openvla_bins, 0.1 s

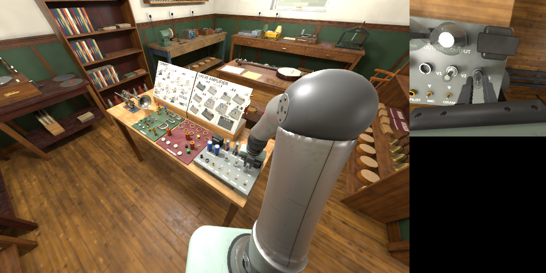R 221 148 701, 1 70 72, 90 30 -31, 17. Head 5 46. Camera 718, 0 -70 -72

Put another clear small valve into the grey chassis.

128 129 128 128 128 128 24 128 128
